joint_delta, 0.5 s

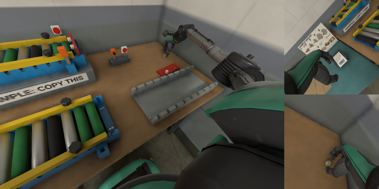R joints 75 61 -54 52 67 -54 8, 638 -591 881, 4 -1 -100, 94 -34 4, 32, tips 15 23 125, 24 70 125, 7 70 126, -10 40 66, -21 39 59. L joints 141 123 -85 108 97 -100 -23, 274 559 1063, 1 0 -100, -98 19 -1, 46, tips 15 -16 124, 24 -78 126, 7 -77 125, -10 -40 66, -22 -39 59. Torso joints 203. Base. Head -32 42. Camera 145 -44 1245, 50 -39 -77, -52 -85 9

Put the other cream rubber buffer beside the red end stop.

R490499500500500510502499t500500500i500499500m500500500r500500500l500500500 L500500500500500500500499t500499500i500500500m500500500r500500500l500500499
